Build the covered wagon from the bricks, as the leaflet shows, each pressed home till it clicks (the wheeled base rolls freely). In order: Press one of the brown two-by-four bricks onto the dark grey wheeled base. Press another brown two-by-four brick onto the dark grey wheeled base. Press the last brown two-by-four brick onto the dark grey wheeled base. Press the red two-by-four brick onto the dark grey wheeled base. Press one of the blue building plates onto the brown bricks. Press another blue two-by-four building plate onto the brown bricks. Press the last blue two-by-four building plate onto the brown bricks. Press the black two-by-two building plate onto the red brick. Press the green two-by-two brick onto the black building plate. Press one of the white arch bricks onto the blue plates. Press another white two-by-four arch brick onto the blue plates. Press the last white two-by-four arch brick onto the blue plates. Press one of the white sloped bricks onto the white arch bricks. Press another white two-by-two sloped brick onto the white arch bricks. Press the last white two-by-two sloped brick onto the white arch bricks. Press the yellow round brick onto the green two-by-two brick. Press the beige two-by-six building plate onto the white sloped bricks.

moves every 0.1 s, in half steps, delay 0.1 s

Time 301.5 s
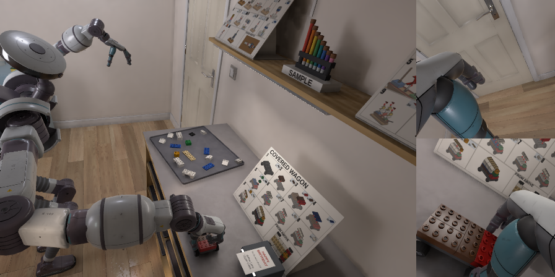C531 R529695393500600500594500535047t521512653i521604654m509554593e395640355 L366627675500600500423500437119t521514652i530370654m506370654e248631667

R499466503
R497458514500504500500
R497456531500506500500
R495468555500510500500
R494484577500514500500t500499500i500501500
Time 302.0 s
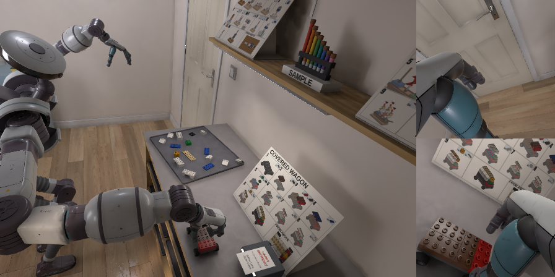C531 R528686396500600500594499533047t521512653i521604654m509554593e395639355 L366626674500600500423500437119t521514652i530370654m506370654e248631667

R491494591500518500500t500496500i500504500
R489496598500522500500t500499500i500501500
R490496602500524500500t500497500i500503500
R491496603500526500500t500499500i500500501
R491496603500528500500t500496500i500504500
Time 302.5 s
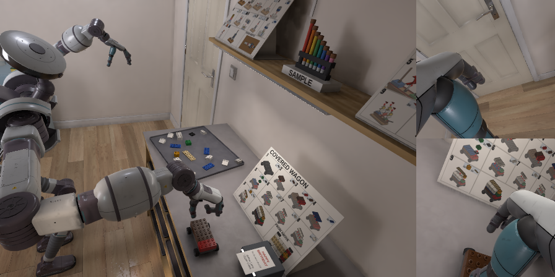C531 R526684419501600500599499516051t521510653i521607654m509554593e400638358 L366627675500600500423500437119t521514652i530370654m506370654e248631667

R489498604498528501500t500493500i500506500
R491500603498530501500t500490500i500509500
R494498605500532500500t500489500i500510500e567488550 Le500502500
R494498605501532502500t500489500i500509500e572484557
R496496604500530500500t500490500i500507500e575484566
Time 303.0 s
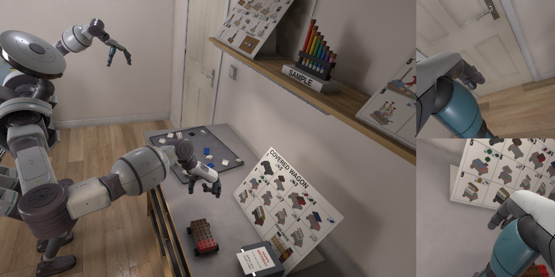C531 R523683447501600500599499488067t521498653i521618655m509554593e415636368 L366626675500600500423500437119t521514652i530370654m506370654e248631667

R498500605498530501500t500492499i500508499e579486575
R499500607498530501500e580486585
R503502606498530501500e579488592
R506504602498530501500e574488596
R510504603499528503500e569490600
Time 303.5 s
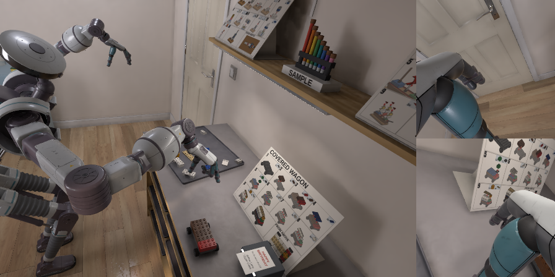C531 R523683475501600500592499460084t521487652i521627653m509554593e435633388 L366626675500600500423500437119t521514652i530370654m506370654e248632667

R515504603500528500500e565492608
R516506603500526500500e560494612
R516508601498524501500e552496611 Le497498499
R516510594498520501500e543500606
R515510586499516498500e533500595 Le495494498
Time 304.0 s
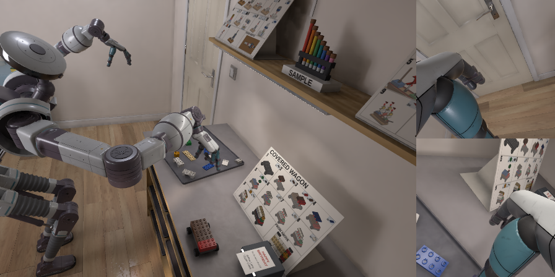C531 R527684502500600500579500438084t521487652i521627653m509554593e452631417 L366627675500600500423500437119t521514652i530370654m506370654e248632667

R511524564499512498500e523508575
R511530547500508500500
R505542524500506500500
R502538510
R501526504
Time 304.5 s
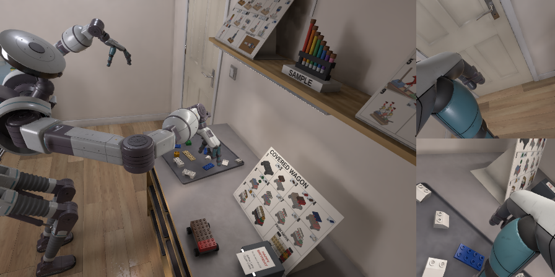C531 R530691518499600500571500430084t521487652i521627653m509554593e458633435 L366627675500600500423500437119t521514652i530370654m506370654e248631667

R500514500
hold
R500502500
hold
hold
hold
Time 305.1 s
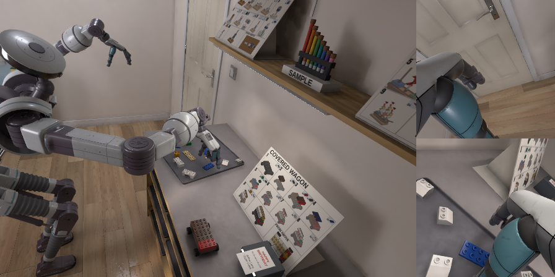C531 R530695519500600500571500430084t521487652i521627653m509554593e458635436 L366627675500600500423500437119t521514652i530370654m506370654e248631667

hold
hold
Ri500502499
hold
Rt500499500
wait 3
Rt500503501i500498500
Rt500507501i500495500
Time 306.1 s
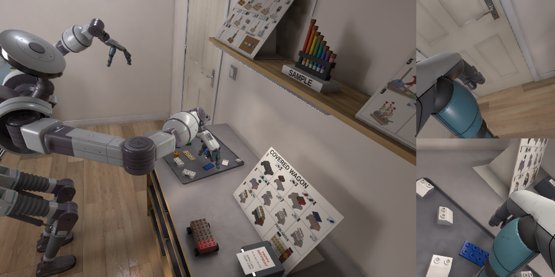C531 R530695519500600500571500430083t521486652i521625654m509554593e458635435 L366627675500600500423500437119t521514652i530370654m506370654e248631667

Rt500510502i500493500
Rt500510501i500494499
Rt500510500
Rt500510500i500495499
Rt500509499i500493499
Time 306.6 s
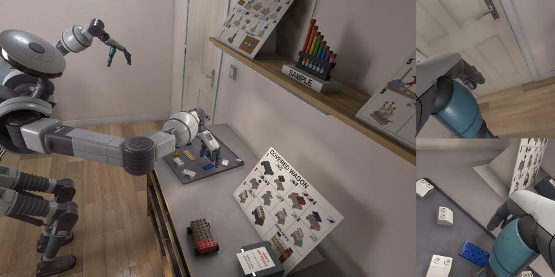C531 R530695519500600500571500430064t521500654i522612655m509554593e458635435 L366627675500600500423500437119t521514652i530370654m506370654e248631667

Rt500509499i500490495
Rt501509496i501490490
Rt501510489i502491486
Rt502511483i502492486
Rt502508485i502496492
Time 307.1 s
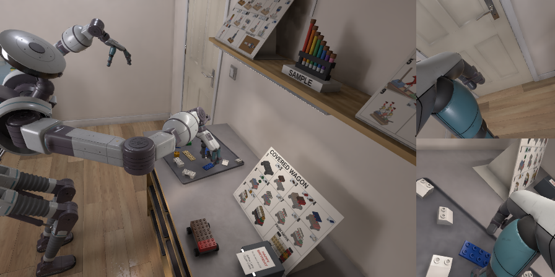C531 R530695519500600500571500430039t522516649i523597644m509554593e458635435 L366627675500600500423500437119t521514652i530370654m506370654e248631667

Rt501504491i501496496
Rt500500499i500501500
Rt500503500i500498500m500500499
Rt500499500i500501499m500500501
Rt500503498i500498499
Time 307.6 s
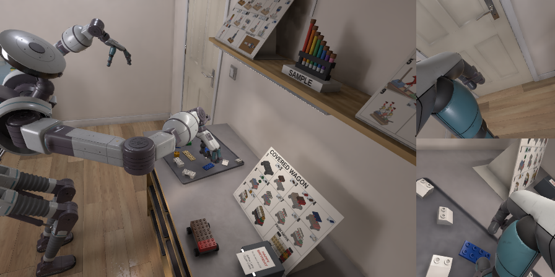C531 R530695519500600500571500430029t524524635i524592636m509554592e458635435 L366627675500600500423500437119t521514652i530370654m506370654e248631667

Rt500503499i500497499m500500499
Rt500500499i500499500m500501500
Rt500501500i500499500
Rm500500501
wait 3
R499506498t500503500i500497500
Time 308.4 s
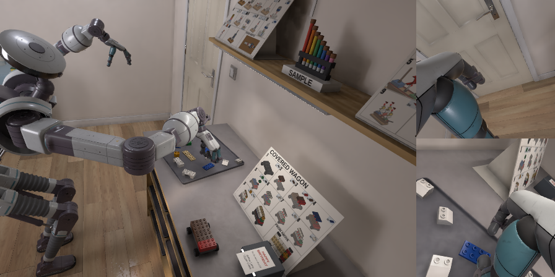C531 R530695519500600500571500430025t524527634i525589635m509554593e458635435 L366627675500600500423500437119t521514652i530370654m506370654e248631667

R499514498t500505500i501495500
R500520500i501495500
R500520500i501495500
R500522500t500502500i500495500
R499524498e502504499
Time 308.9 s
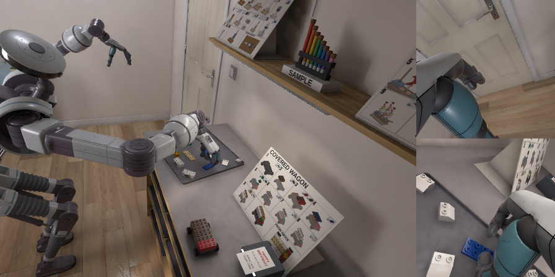C531 R530699519500600500571500430016t524532634i526583635m509554593e458637435 L366627675500600500423500437119t521514652i530370654m506370654e248631667

R499522498t500503499 Le500502500
R500516500
R500506500t500499500i500499500m500500499
R497510499t500501499i501496499m500500497
R500504500t500501500i500501500m499500500
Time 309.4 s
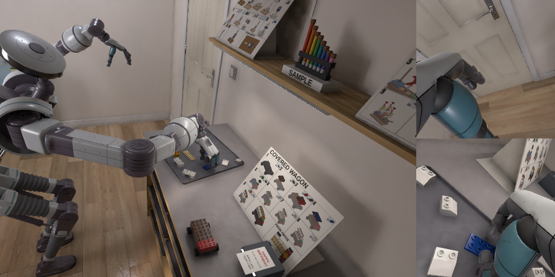C531 R529704518500600500571500430013t524534633i526579635m509554593e458637435 L366627675500600500423500437119t521514652i530370654m506370654e248631667

Ri500499500
Rt500501501i500502501m500500501
Ri500501500
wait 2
R502502499500502500500
R501504497
R499506498
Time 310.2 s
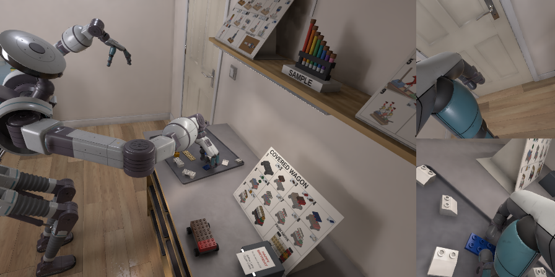C531 R530704518500600500571500429011t524536633i526580635m508554593e458638435 L366627675500600500423500437119t521514652i530370654m506370654e248631667

R499506498
hold
R500504500
hold
R500504500
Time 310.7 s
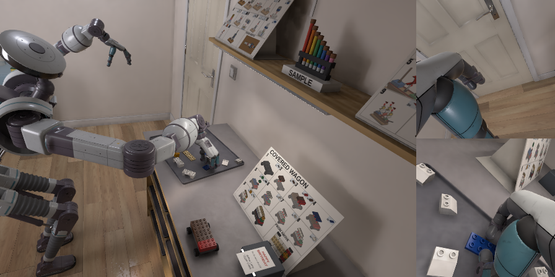C531 R530705518500600500571500429011t524536633i526580635m508554593e458638435 L366627675500600500423500437119t521514652i530370654m506370654e248631667

hold
R500504500
hold
R498504501
hold
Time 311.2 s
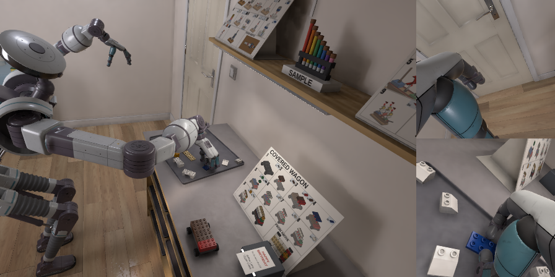C531 R530706518500600500571500429011t524536633i526580635m508554593e458639435 L366627675500600500423500437119t521514652i530370654m506370654e248631667

hold
R500500500
hold
Rt499499500
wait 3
Rt500503500i500498500
Rt500505500i500495500
hold
Rt500500499i500499499
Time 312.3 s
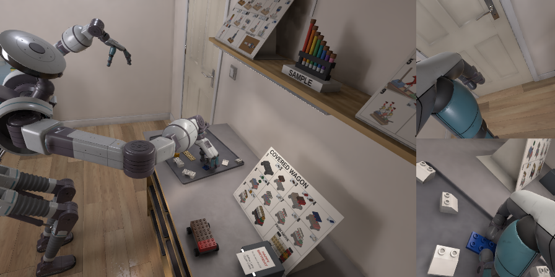C531 R529706518500600500571500429009t524538634i526578635m508554593e458639435 L366627675500600500423500437119t521514652i530370654m506370654e248631667

Rt501503498i501497498m500500497
Rm500499496
R500502500m500500496
Rt500501500i500499500m500500496
R500502500m500500496
